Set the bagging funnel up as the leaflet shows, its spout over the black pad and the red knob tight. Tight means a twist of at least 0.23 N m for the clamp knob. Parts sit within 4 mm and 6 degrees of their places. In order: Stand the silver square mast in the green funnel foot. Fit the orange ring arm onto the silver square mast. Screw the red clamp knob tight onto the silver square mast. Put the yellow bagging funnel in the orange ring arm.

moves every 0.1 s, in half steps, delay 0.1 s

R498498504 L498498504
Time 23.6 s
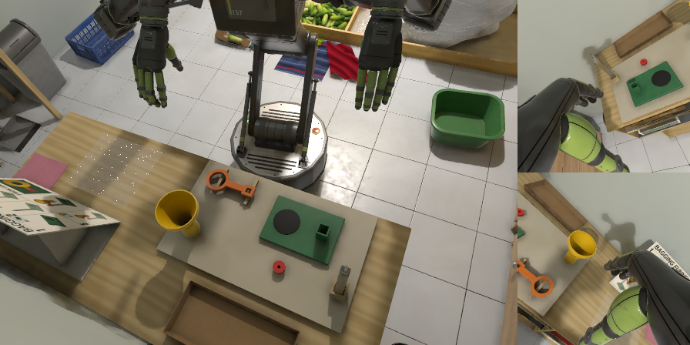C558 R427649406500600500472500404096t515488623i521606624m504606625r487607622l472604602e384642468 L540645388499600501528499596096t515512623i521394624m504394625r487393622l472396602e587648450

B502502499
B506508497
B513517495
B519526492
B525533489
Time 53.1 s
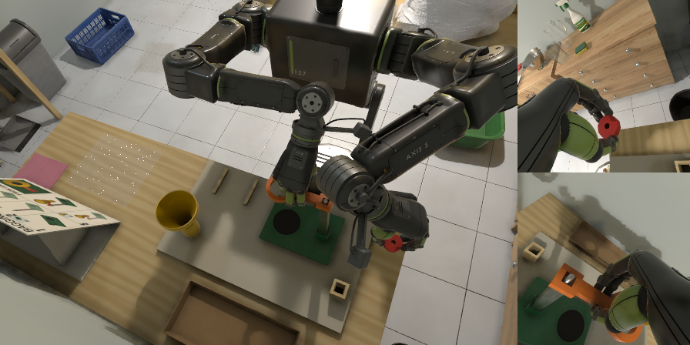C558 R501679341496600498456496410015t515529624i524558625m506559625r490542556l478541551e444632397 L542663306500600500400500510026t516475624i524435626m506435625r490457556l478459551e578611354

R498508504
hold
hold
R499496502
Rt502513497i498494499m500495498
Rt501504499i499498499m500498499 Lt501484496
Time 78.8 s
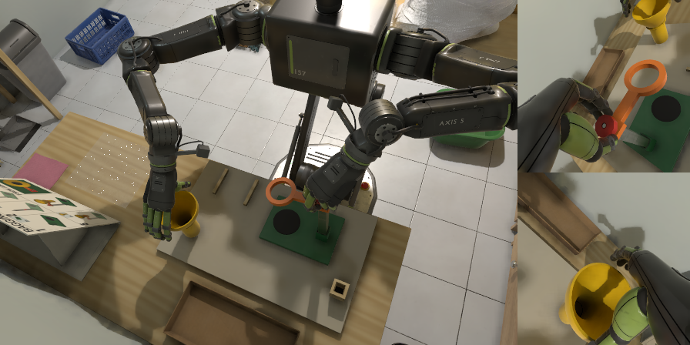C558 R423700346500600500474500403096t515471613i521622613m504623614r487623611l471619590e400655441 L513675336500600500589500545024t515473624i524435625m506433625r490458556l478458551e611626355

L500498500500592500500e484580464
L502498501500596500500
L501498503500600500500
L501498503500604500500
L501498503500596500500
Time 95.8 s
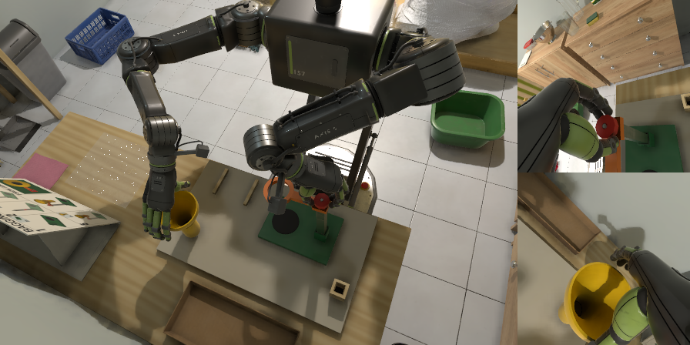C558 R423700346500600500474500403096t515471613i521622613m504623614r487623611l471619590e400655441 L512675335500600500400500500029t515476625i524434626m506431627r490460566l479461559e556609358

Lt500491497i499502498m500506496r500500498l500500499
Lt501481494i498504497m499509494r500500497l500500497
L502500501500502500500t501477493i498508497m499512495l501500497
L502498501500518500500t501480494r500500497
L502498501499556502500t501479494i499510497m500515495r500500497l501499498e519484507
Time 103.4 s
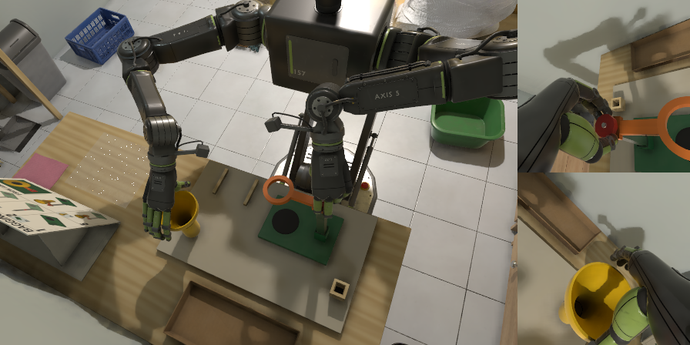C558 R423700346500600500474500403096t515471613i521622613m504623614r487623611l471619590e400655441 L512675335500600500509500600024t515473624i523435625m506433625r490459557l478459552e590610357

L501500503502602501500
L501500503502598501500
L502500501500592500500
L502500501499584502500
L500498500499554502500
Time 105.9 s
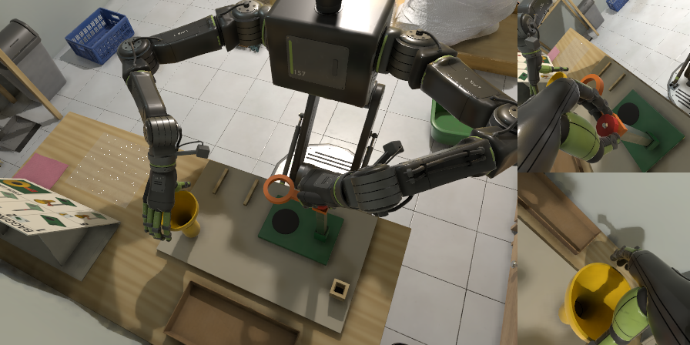C558 R423700346500600500474500403096t515471613i521622613m504623614r487623611l471619590e400655441 L512676335500600500576500435024t519474624i523435625m506435625r490457555l478458550e597638345

Lt493471489m500512495
hold
L499498502500504500500
L499498502500518500500
L499498502500530500500t492471489
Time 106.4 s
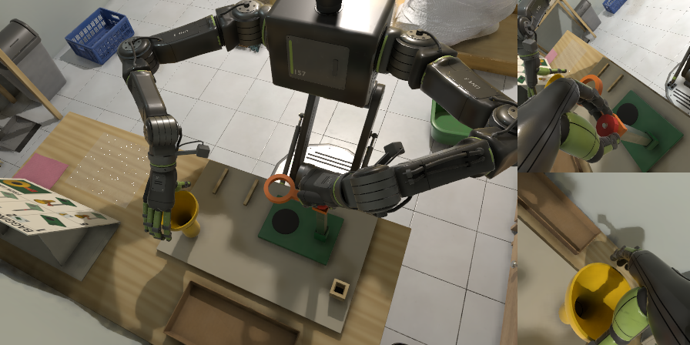C558 R423700346500600500474500403096t515471613i521622613m504623614r487623611l471619590e400655441 L512676335500600500575500434024t519474624i523435625m506435625r490457555l478458550e597638345

L499498502500536500500
L499498502500536500500
L499498502500524500500
L500498504500512500500
Lt498473490i498517495m500510496
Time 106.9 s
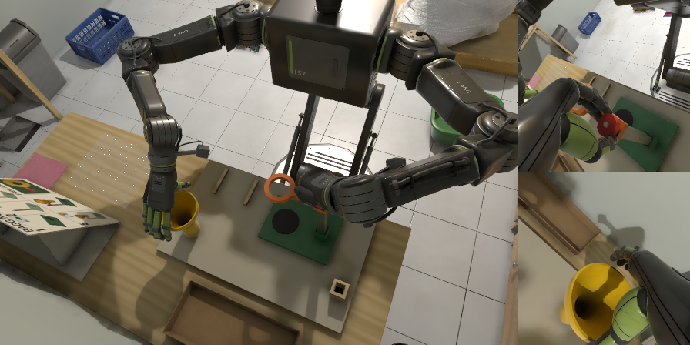C558 R423700346500600500474500403096t515471613i521622613m504623614r487623611l471619590e400655441 L512676335500600500555500417023t513473623i523434625m506436625r490457555l478458550e590640343

hold
L501498503
L501498503500504500500e494496499
L501498503500520500500e479496497
L499498502500536500500
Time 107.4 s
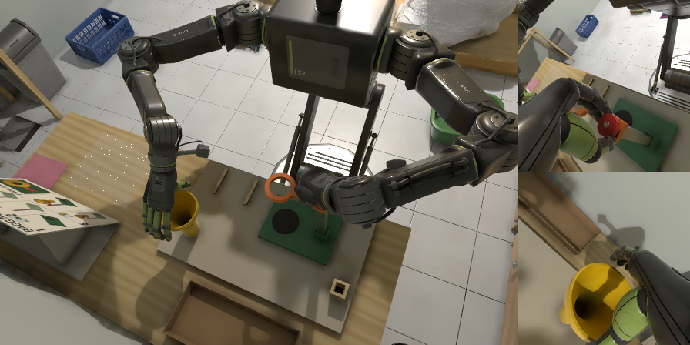C558 R423700346500600500474500403096t515471613i521622613m504623614r487623611l471619590e400654441 L512676335500600500553500415023t512473623i523434625m506436625r490457555l478458550e590639343

L499498502500544500500t499473490i498517494
L499498502500544500500
L501498503498530499500
L501498503i498519494m500508497
hold
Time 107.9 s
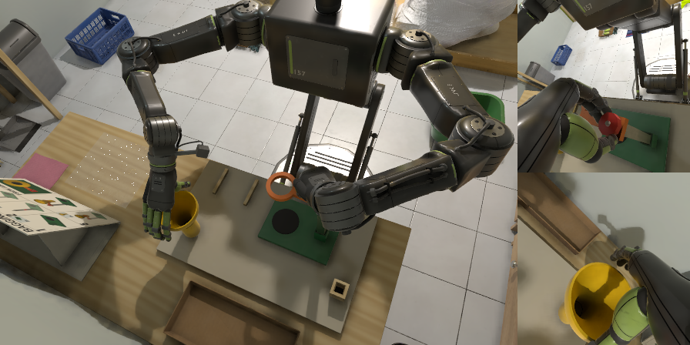C558 R423700346500600500474500403096t515471613i521622613m504623614r487623611l471619590e400654441 L512676335500600500525500403023t515473624i523433625m506437625r490457555l478458550e581640341

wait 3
L501498503
hold
hold
L503498504500500500500t498486496i499510497m500504499
L505498504500492500500t501500500i500501500m500501500e508494502
L505498504499460502500t500502500i500498500m500498500e539492506
L502498505499426502500t500504500i500495500m500496500
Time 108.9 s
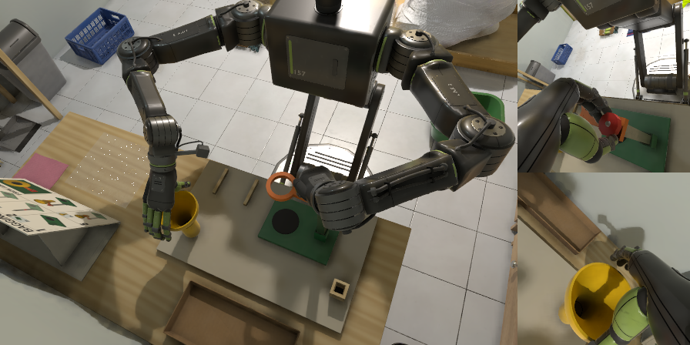C558 R423700346500600500474500403096t515471613i521622613m504623614r487623611l471619590e400654441 L512676335500600500528500404025t515474624i523432625m506437625r490457555l478458550e582639342

L503498504500410500500t500509500i500489500m500487500r500501502l500501501
L504498502500404500500t500511500i500489500m500486500r500501503l501502505e582494524
L502498501499402502500t500507500i500494500r500502507l500501504
L501498503499404502500r500500505l501501506e568480533
L500498504501406503500m500499500r500501503
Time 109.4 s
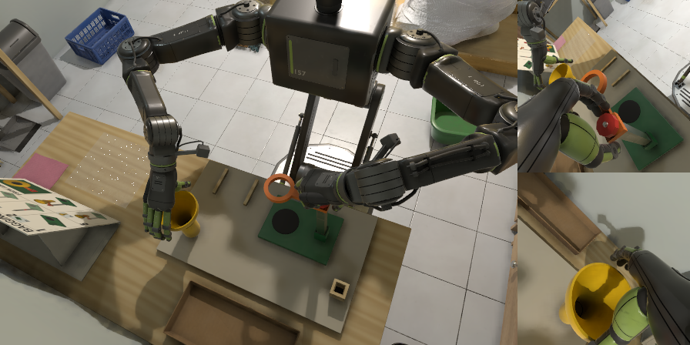C558 R423700346500600500474500403096t515471613i521622613m504623614r487623611l471619590e400654441 L513676335501600500588499452048t515485624i523421626m506422625r490459559l478460554e602637347

L498498504499408502500r500500502l501501504
L499496502499410502500r500500502e524452529
L499498502499412502500r500500502
L498498504500414500500r500500502l500500501
L498498504502414501500r500500502e473446514
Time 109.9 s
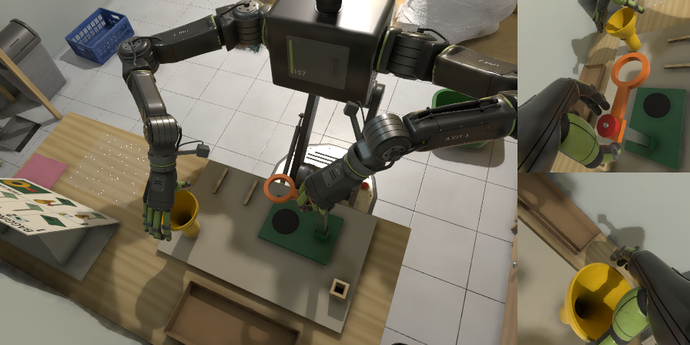C558 R423700346500600500474500403096t515471613i521622613m504623614r487623611l471619590e400654441 L513675335501600500594500534049t515485624i523421626m506421625r490459564l479461559e611627355

L500496500499432502500r500500502
L502496501499464502500
hold
hold
hold
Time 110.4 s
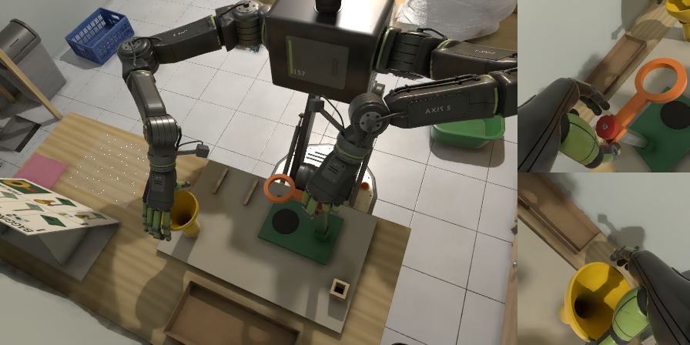C558 R423700346500600500474500403096t515471613i521622613m504623614r487623611l471619590e400655440 L512675335500600500568500573049t515485624i523421626m506421625r490459566l479461559e607619357

Lt500488500i500512500m500512500
hold
L501498503500502500500t500489501i500513500m500512500
Lt500498501i500512500m500512500
L502498501t501495499i500503499m500502499r500500499
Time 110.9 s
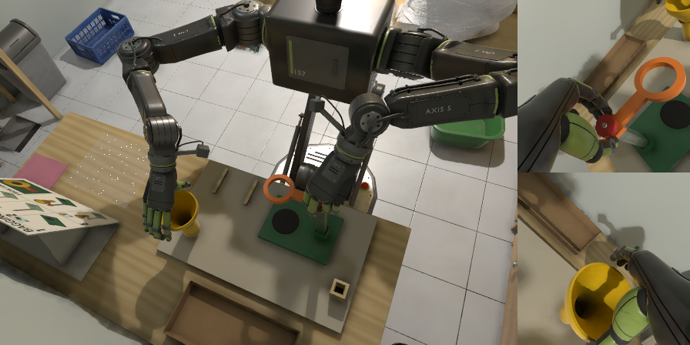C558 R423700346500600500474500403096t515471613i521622613m504623614r487623611l471619590e400655440 L512675336500600500569500573028t515476624i523433626m506432625r490459566l479461559e607619357

L502500501500502500500t502481494i499506497m500506496r500500497l500500497
Lt503468488i498508495m500508494l501500497
L502498501500506500500t502471489i498511495m499511494r500500497
L501498503500530500500t502472490i498516495m499516494r500500497l501499498
L501496503500556500500i498517495l500500498
